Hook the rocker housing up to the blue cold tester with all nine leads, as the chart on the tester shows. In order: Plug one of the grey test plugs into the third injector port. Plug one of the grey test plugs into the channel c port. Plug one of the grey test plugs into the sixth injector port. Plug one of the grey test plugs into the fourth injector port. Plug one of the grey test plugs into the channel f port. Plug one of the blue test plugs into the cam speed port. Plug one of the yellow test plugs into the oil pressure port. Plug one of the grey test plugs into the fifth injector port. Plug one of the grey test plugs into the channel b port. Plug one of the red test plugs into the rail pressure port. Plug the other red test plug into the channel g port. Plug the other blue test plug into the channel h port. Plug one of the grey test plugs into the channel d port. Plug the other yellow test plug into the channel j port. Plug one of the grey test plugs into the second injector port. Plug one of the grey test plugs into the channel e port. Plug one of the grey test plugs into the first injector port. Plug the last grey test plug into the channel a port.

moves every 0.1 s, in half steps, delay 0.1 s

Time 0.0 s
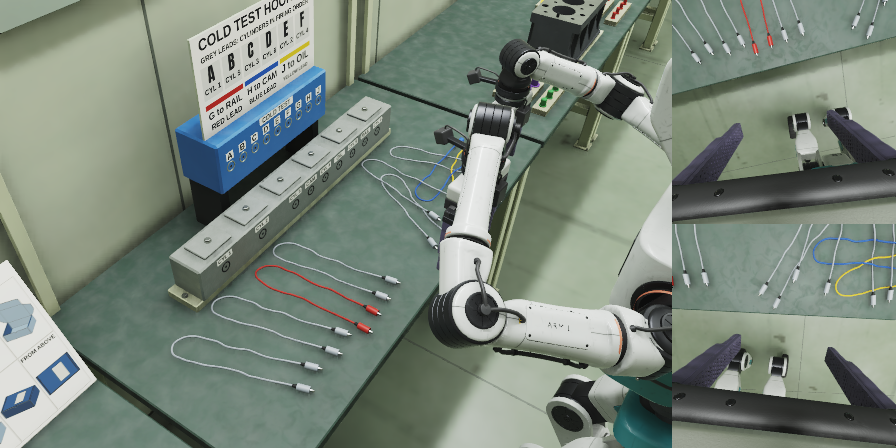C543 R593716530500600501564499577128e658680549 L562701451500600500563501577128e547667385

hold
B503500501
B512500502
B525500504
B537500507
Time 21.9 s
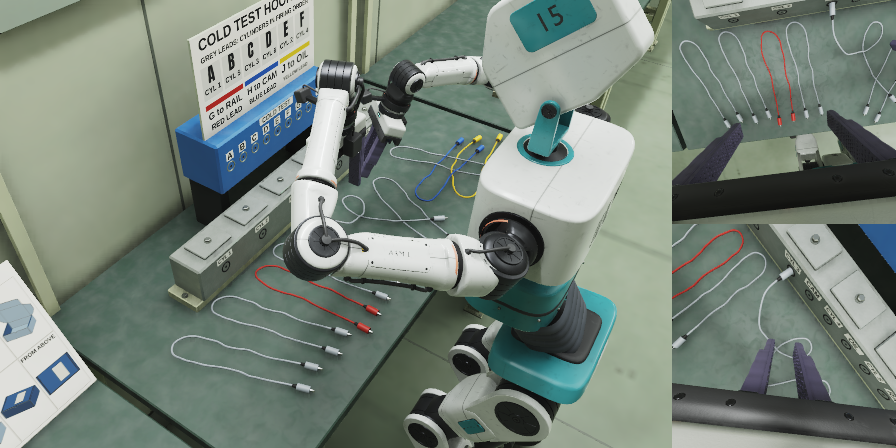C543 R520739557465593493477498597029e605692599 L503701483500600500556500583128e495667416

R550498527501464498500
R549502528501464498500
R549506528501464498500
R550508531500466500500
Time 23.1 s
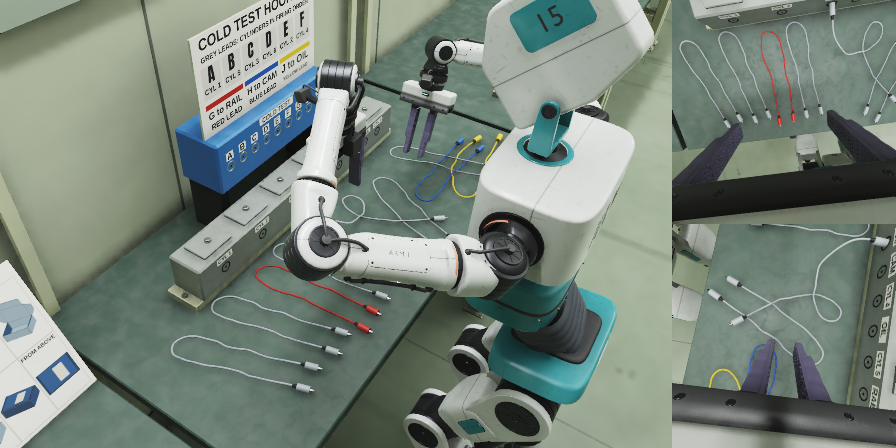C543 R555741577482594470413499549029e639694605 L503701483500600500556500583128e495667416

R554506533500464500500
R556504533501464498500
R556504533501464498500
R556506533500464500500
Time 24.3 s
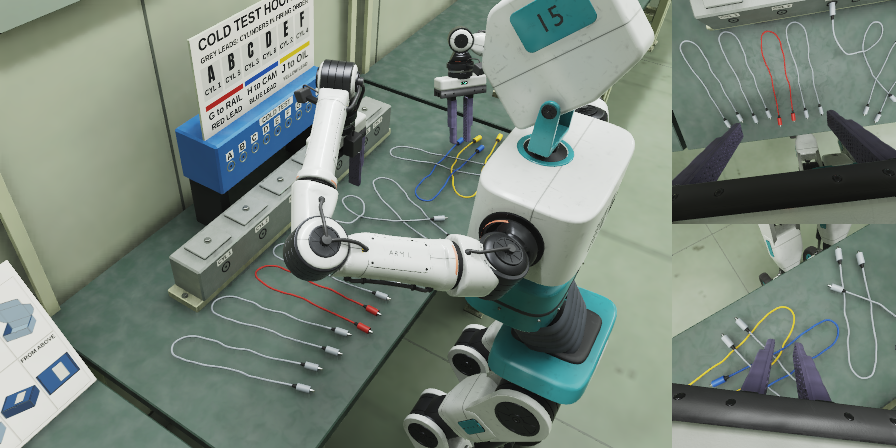C543 R589747598510593466405499470029e655694603 L503701483500600500556501583128e495667416

R531520519497464497504
R532520517499466497500
R532520517499466497500
R533518520499464497500e502496501
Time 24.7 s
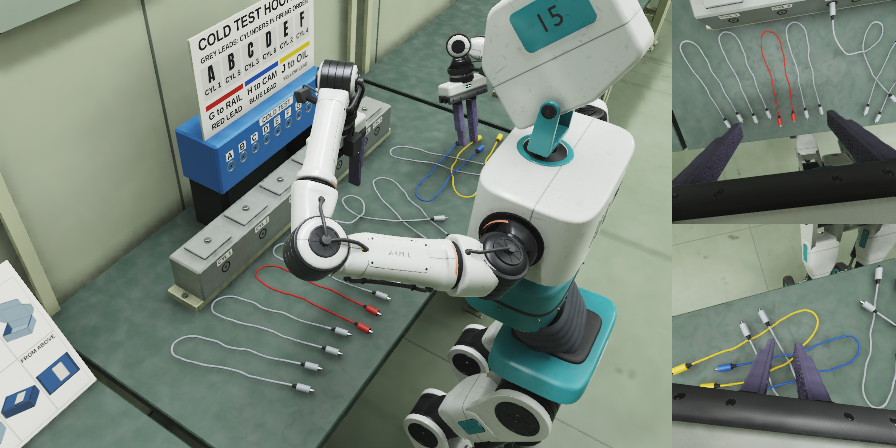C543 R597751603521592468416500445029e654695603 L503701483500600500556501583128e495667416

R530518521496464499506
R530518521496464499500
R533520520499464497497
R530520521499466497500
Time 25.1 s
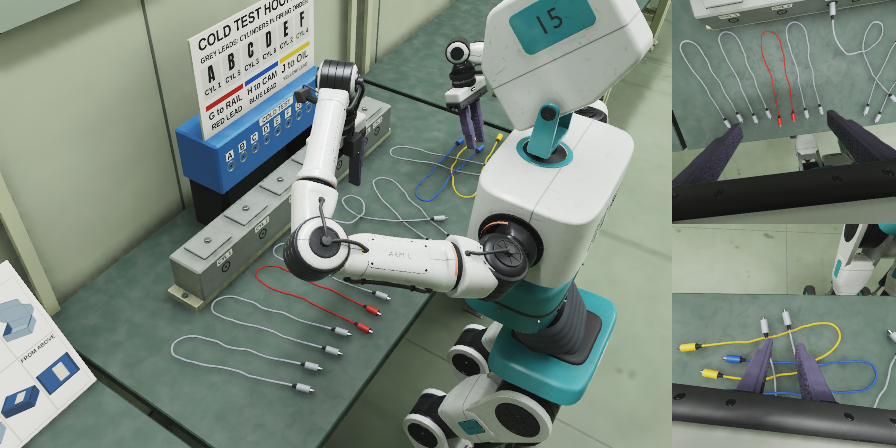C543 R605756608531591474437499422035e655695603 L503701483500600500556501583128e495667416

R529520520499468497500
R522516515499474497500
R514510508498482499500
R507504503
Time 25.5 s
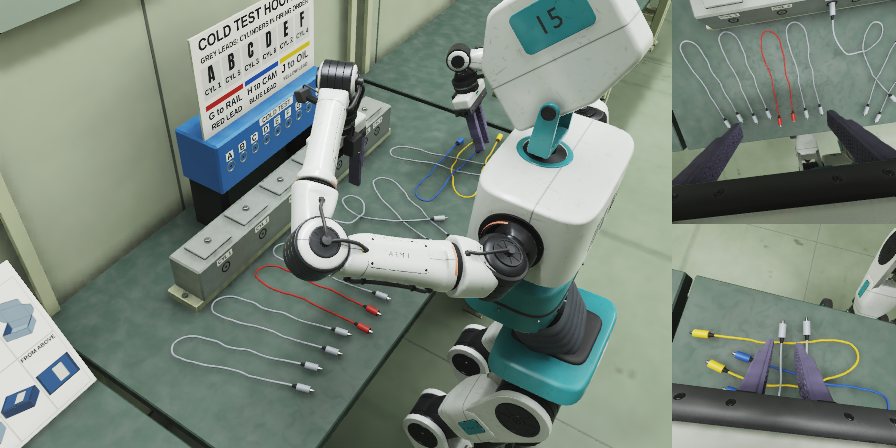C543 R609759611537591479453499412032e656696603 L503701483500600500556501583128e495667416

R504500501500498500500
R500500500
hold
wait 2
L506508511502510501497e502492501
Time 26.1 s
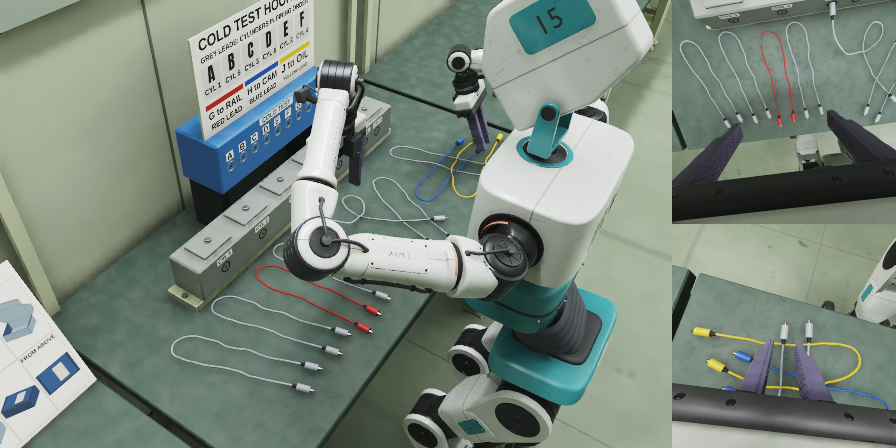C543 R610759611537590480455499411032e657696602 L503701483500600500556501583128e495667416

L514516525504520501491e504484501
L521520534506528502500e505480504
L525524540507534503485e506482507
L526526543507536503500e501492513
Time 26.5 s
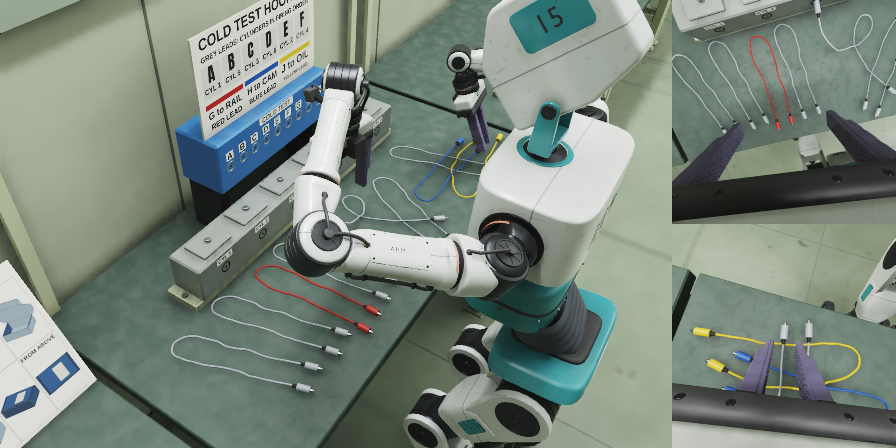C543 R610759611537590480455499411032e656695602 L506704487499600502566499575119e495664417

L526526543507536503494
L526526543508534501500
L526528543508536501494
L526528543507536503500
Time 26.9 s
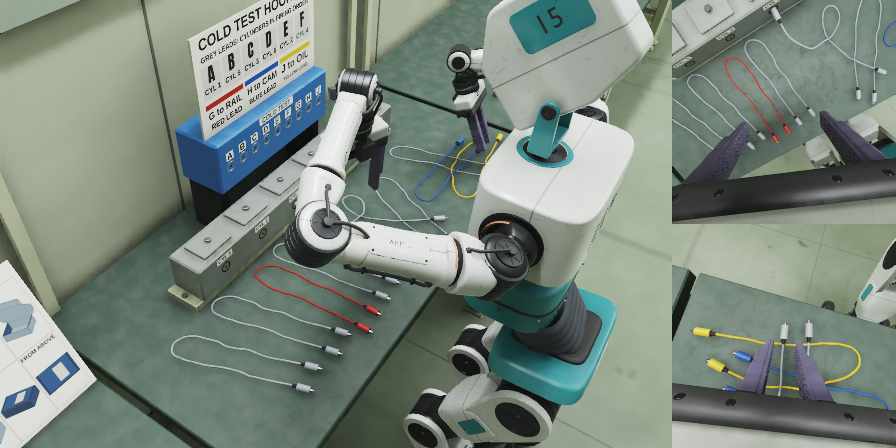C543 R610759611537591480455499411032e657696603 L512710497498600508584497554107e495664421

L526528543507536503494
L526526543510536502500
L527526541510536502494
L524528542507534503500e497510524
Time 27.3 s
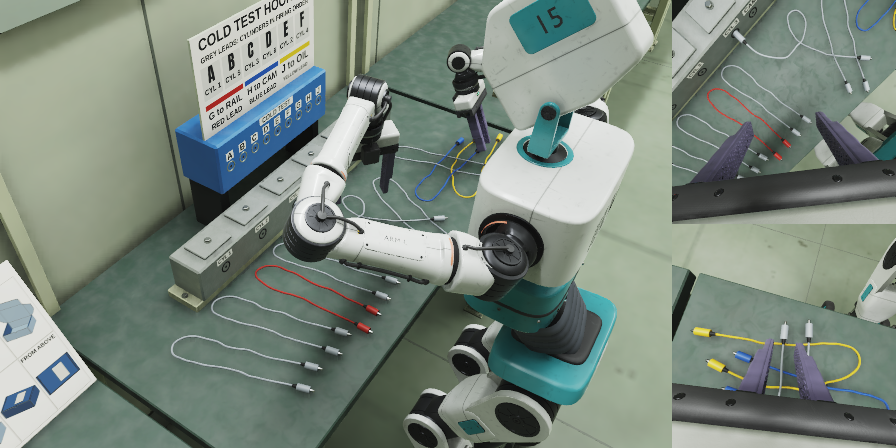C543 R610759611537590480455499411032e657696603 L518716506499599514596497528095e493668428

L521528543507534503494
L524526542507536503500
L525526540507536503495
L527526541508536501500
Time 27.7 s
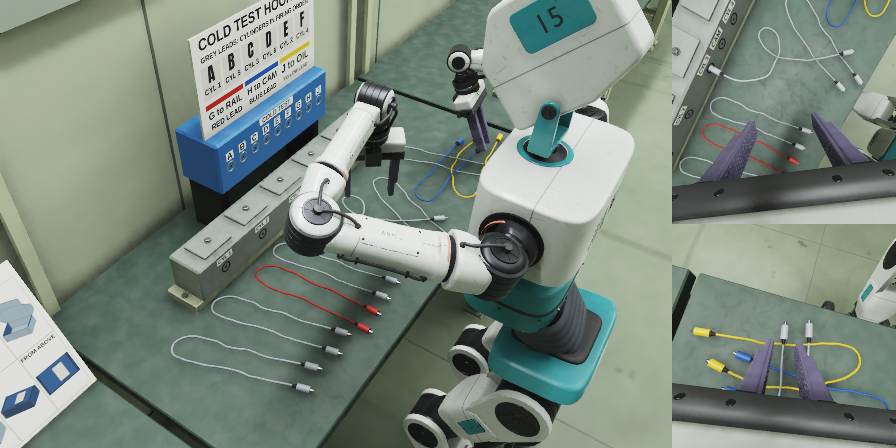C543 R610759611537590480455499411032e657695602 L523722515502598519600498501083e493671434

L528526542508536501494
L532528539506536500500
L536530534505534498495
L529524525505526498500e501588541
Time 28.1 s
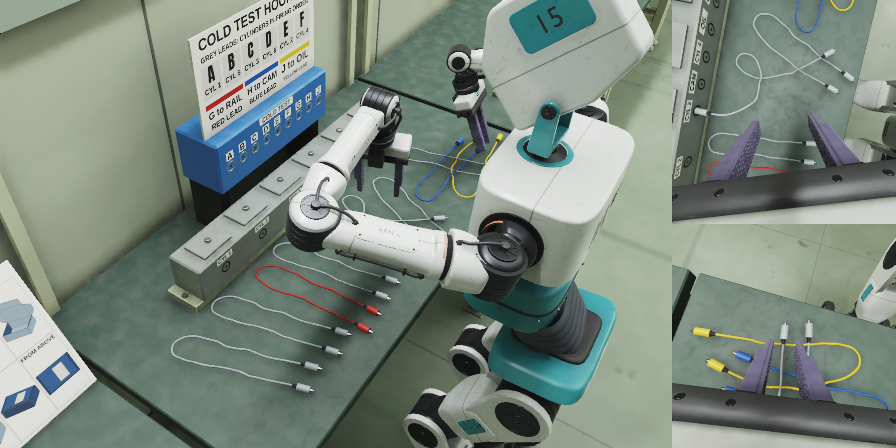C543 R610759611537590480455499411032e657695602 L529728524507597523596500473072e493676442

Re500502500 L514512512503514497500e502614538
Le503566519
Re500496500 L498500499
hold
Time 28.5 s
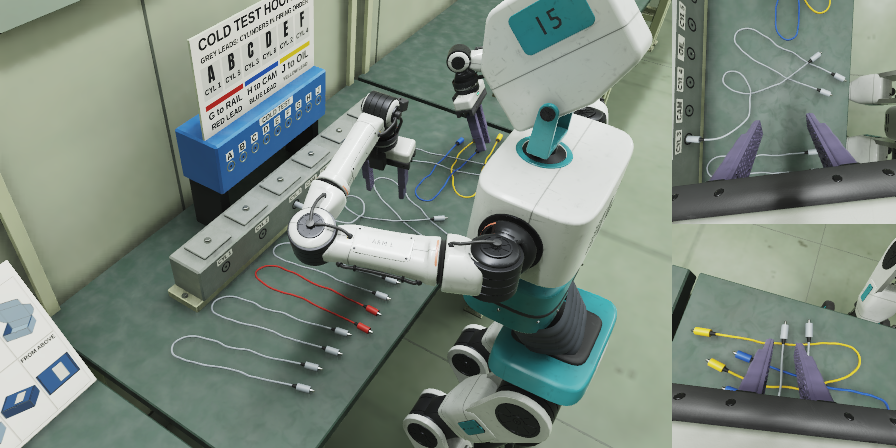C543 R610759611538590480455499411032e657696603 L533732527512596524592498461067e493692449

hold
hold
hold
hold
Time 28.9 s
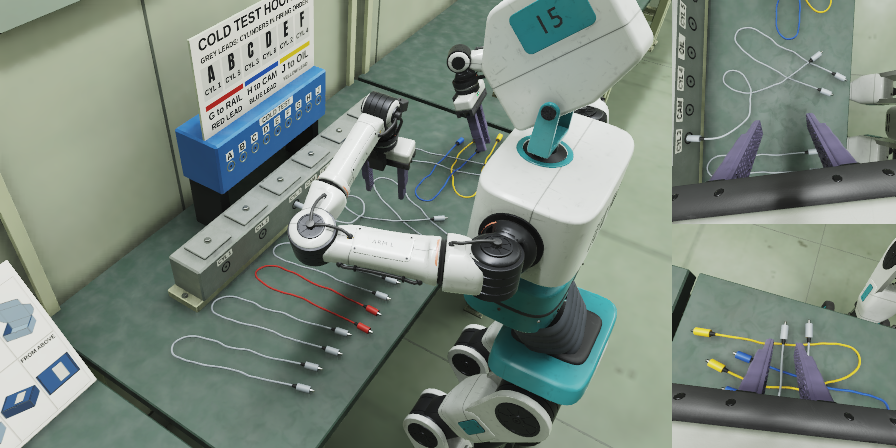C543 R610759611537590480455499411032e657695603 L533732527512596524592499461067e493692448

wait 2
L500500500500498500500
L502500501500496500500
L504502501499492497500
L504502501497490497500
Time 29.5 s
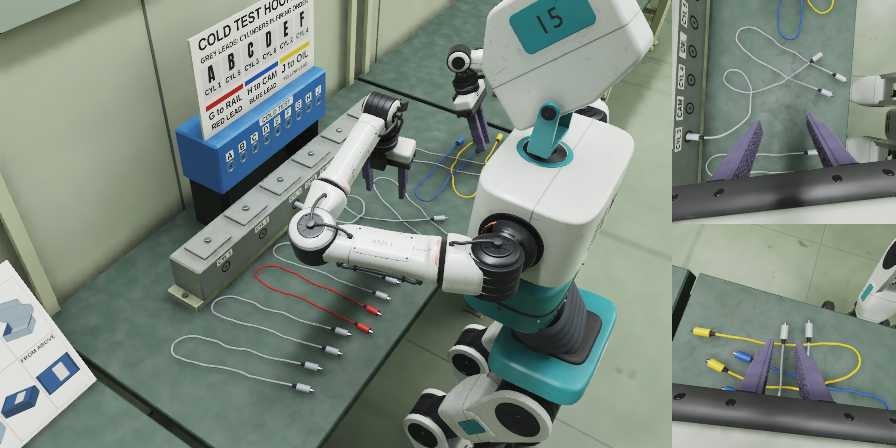C543 R610759611537590480455499411032e657695603 L533732527511596524593498463067e493692448

L503502503498486495500
L505502504498482495500
L507504503497478492500
L509506504495476491500
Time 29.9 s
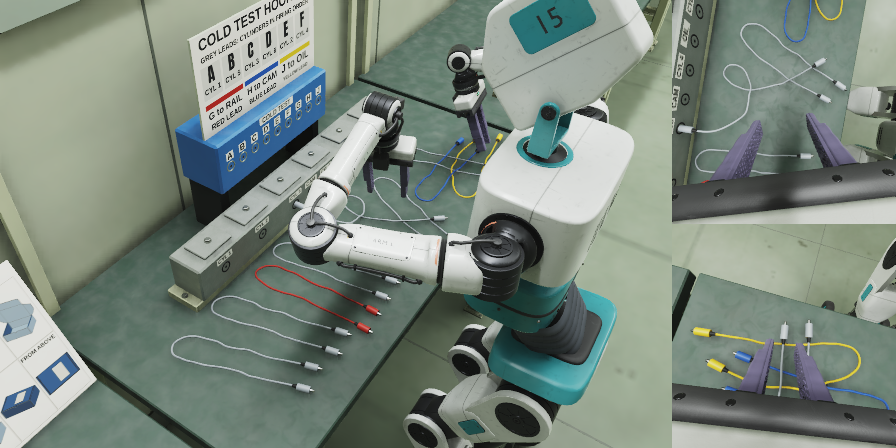C543 R610759611537590480455499411032e657695603 L535732528513596523597493477067e494692449

L509506506494472489500
L509506506494468489500
L510506506492466488500
L510506506492462488500e501494507
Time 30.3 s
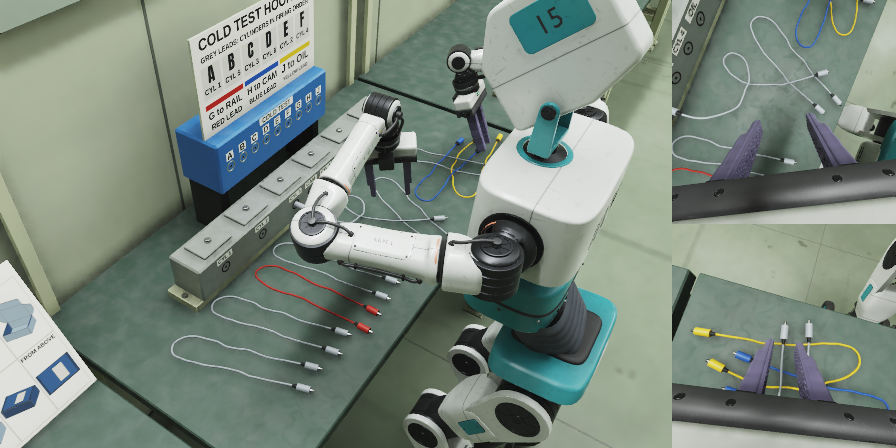C543 R610759611537590480455499411032e657695603 L537733529515596522599485498067e494693451

L512508507490460487500e502494505
L512508507489456485500e504498510
Re500500500 L514508508489454485500e503498510
L514510508488450487500e503500510
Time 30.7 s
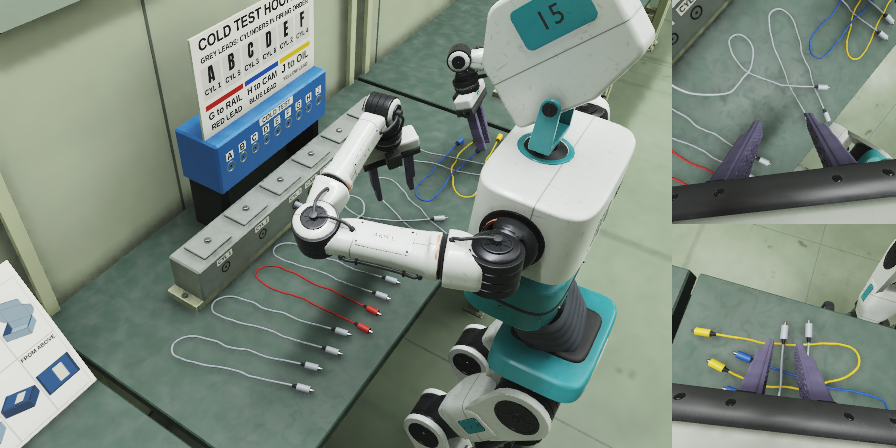C543 R610759611537590480455499411032e656694603 L539735531519596520592476531067e495692453

L513508510486448486500e504498512
L516508509485446483500e504498510
Re500498500 L516510509483444482500e504500510
L516512509483442484500e504500510
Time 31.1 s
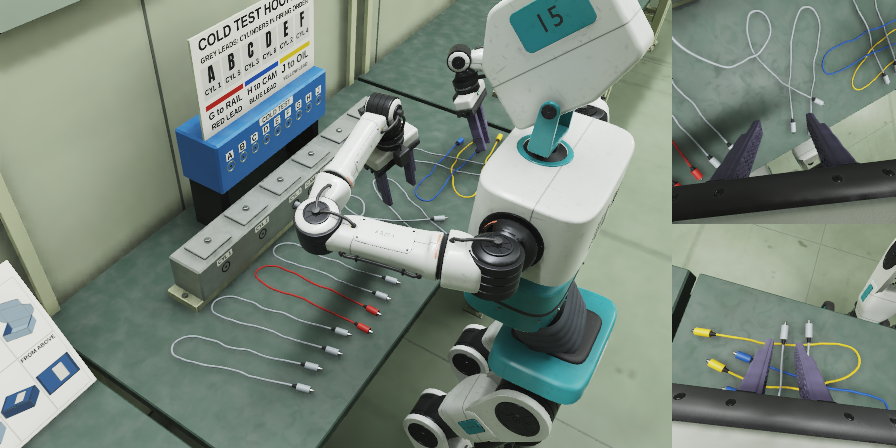C543 R610759611537590480455499411032e657695603 L543737533522596517569472567067e495692455

Re500506500 L515512510483438484500e504500512
L517510511481436484500e504494512
L516512509478436485500
L515508510478436485500
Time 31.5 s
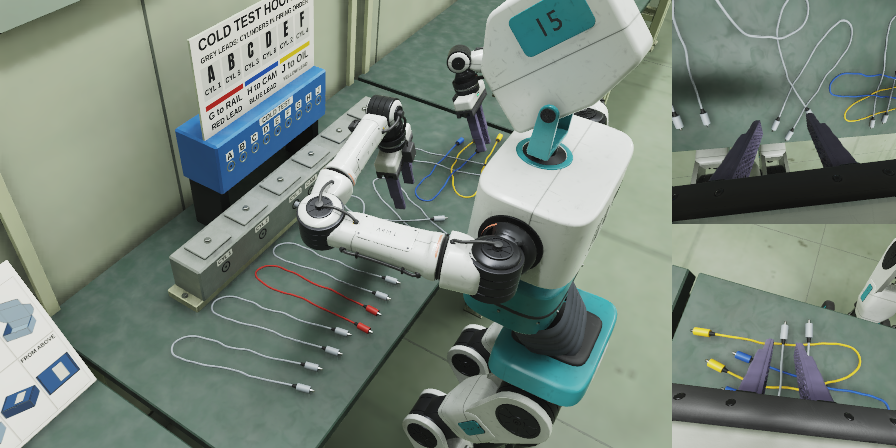C543 R610759611537590480455499411032e657697603 L546740536527595514520480596067e497691459

L517510511478434485500
L517512511478432485500
L517512511476432486500
L515512510476432486500
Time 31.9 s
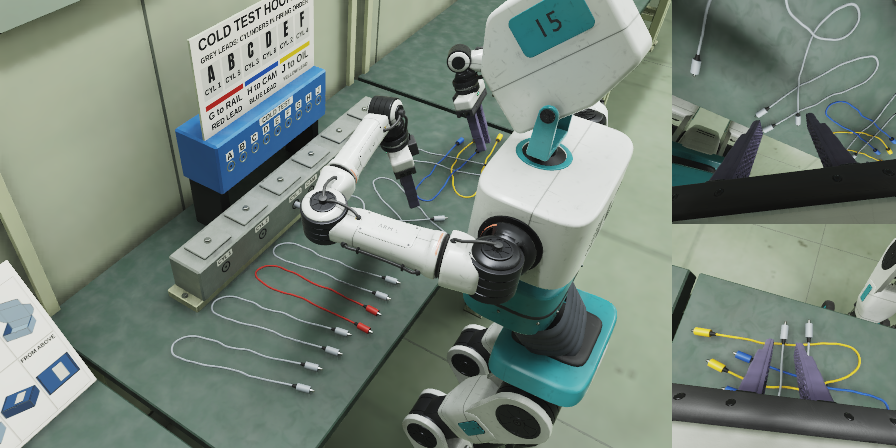C543 R610759611537590480455499411032e657696603 L549742538530595512475496597067e498691461

L515512510475430488500
L515512510473430487500
L515512510473430487500e506492511
L513512510472430489500
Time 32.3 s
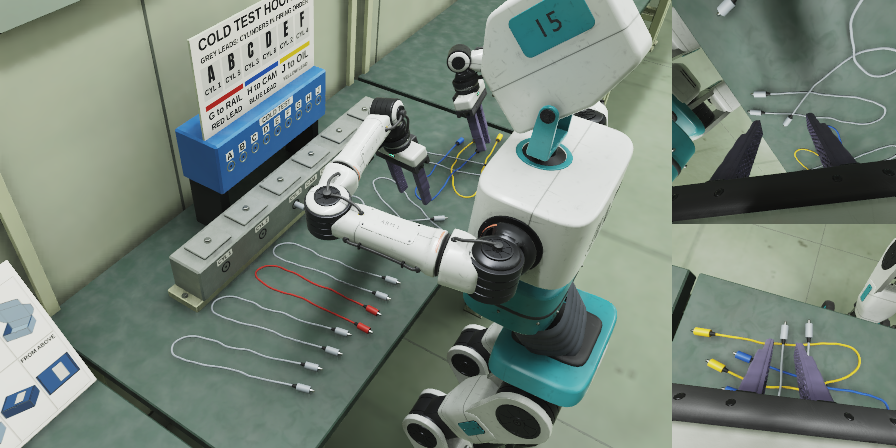C543 R610759611537590480455499411032e657696603 L553745541534594510430518569067e500691464

L513514510474432490500
L514514512474434490500
L513510512472434489500
L513510512471434491500
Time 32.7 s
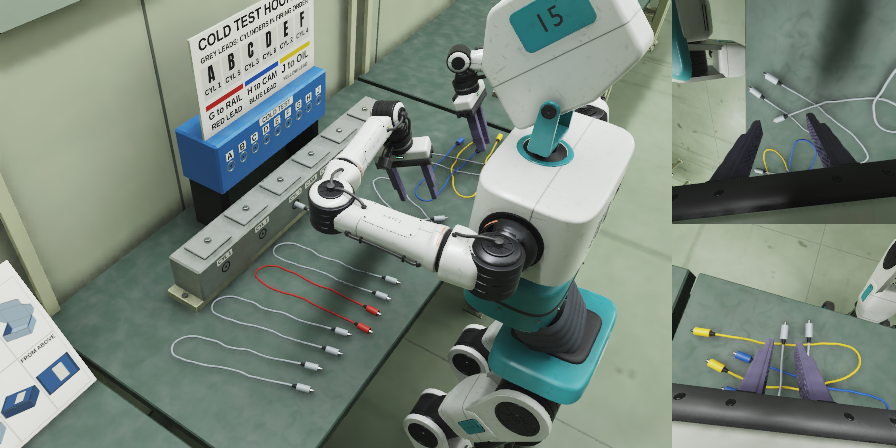C543 R610759611538590480455499411032e656695603 L555748543537593508408535520067e501690467

L511512509473436491500
L510512508473436491500
L511510511475438492500
L511510511474440494500
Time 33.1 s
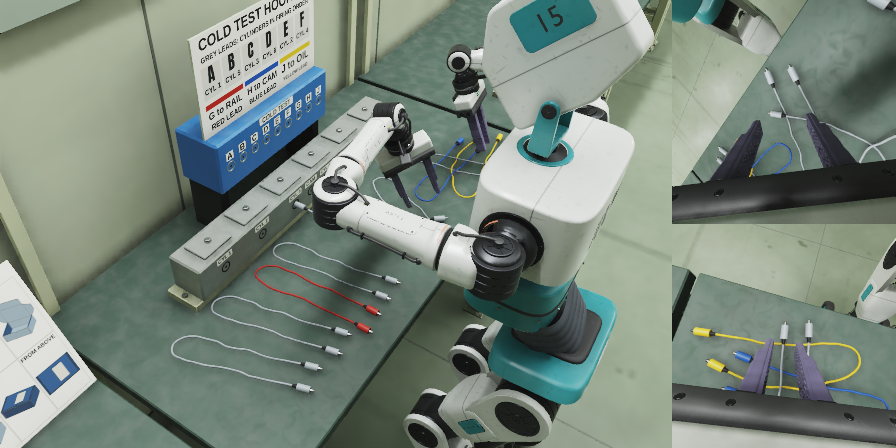C543 R610759611537590480455499411032e657695603 L558750545539592508414540467067e503690470

L509510510474444494500
L507508509476446495500
L508510507476448495500
L508510507479450494500
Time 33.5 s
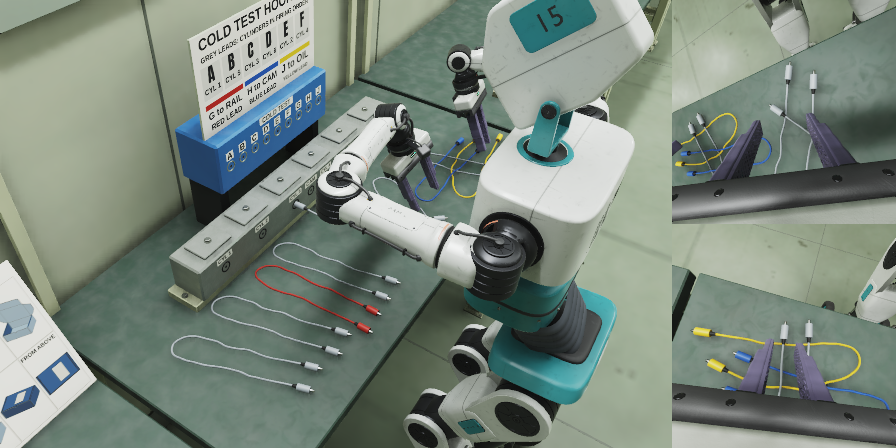C543 R610759611537590480455499411032e657695603 L560753546540591507439532428067e504689472

L505508509479452494500
L505508509480454496500
L505508509482458497500
L506506507483462495500
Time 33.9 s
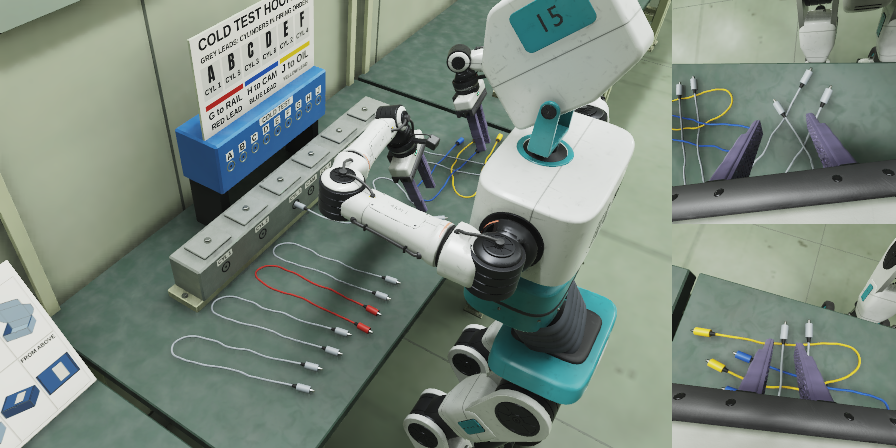C543 R610759611537590480455499411032e656695603 L561755548541591508471521407067e505688474

L504506506484466496500
L504506506486468497500
L502504505486472497500
L503504503488476497500
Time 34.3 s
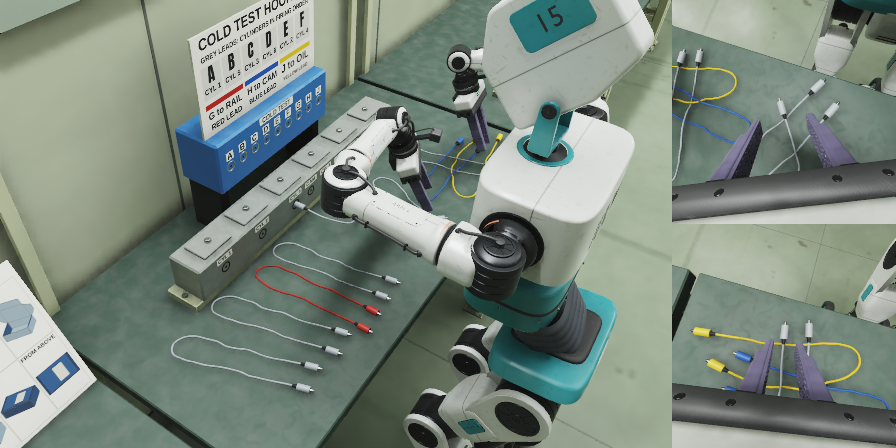C543 R610759611537590480455499411032e656695603 L562756549542591507497510401067e507688475

L503504503490478498500
L503504503492482499500
L501502503494486500500
L501502503496490500500
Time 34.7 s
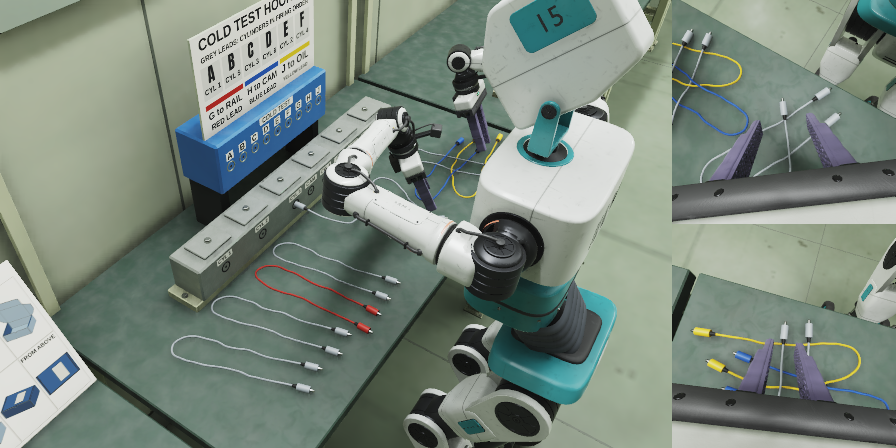C543 R610759611537590480455499411032e656695603 L563757550542591507512502401067e507687476

L499502502498494499500e498508499
L500500500498496499500
hold
hold
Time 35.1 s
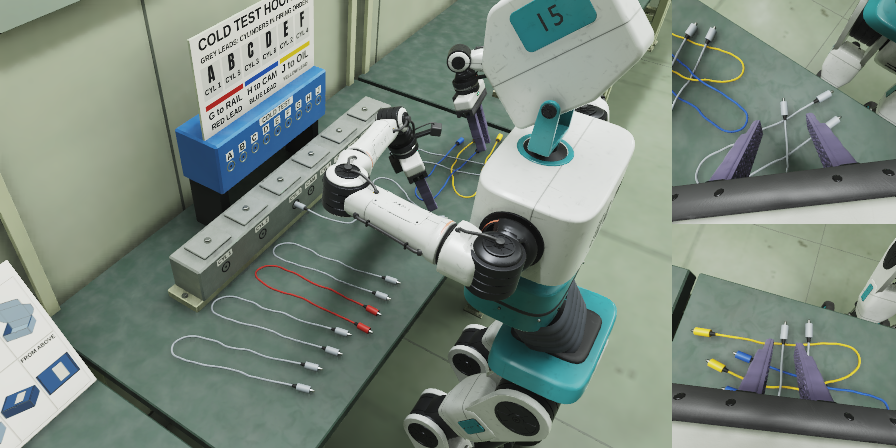C543 R610759611537590480455499411032e656694603 L563757550542591507517500401067e507688477

L506510502500502500460
L512520503500502500460
L520528504500502500460
L524530503502504501467
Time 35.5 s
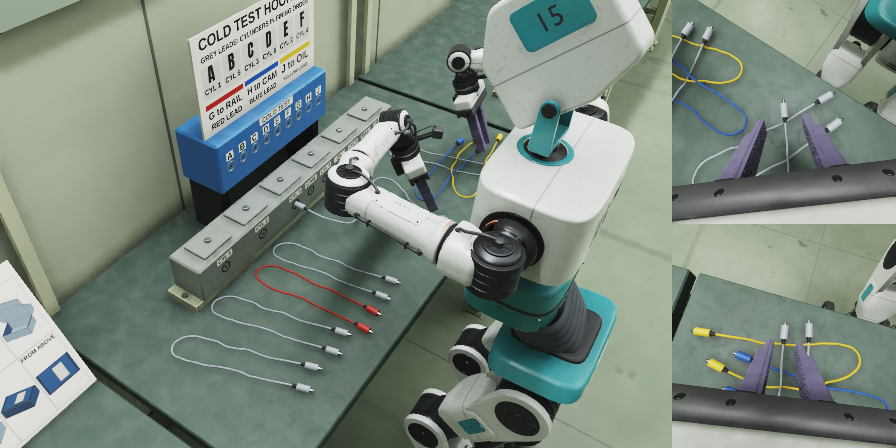C543 R610759611537590480455499411032e656695603 L565760551542591507516500401044e508689478

L524532503500504500500
L524532503500504500500
L524532503500504500500
L524530503500504500500
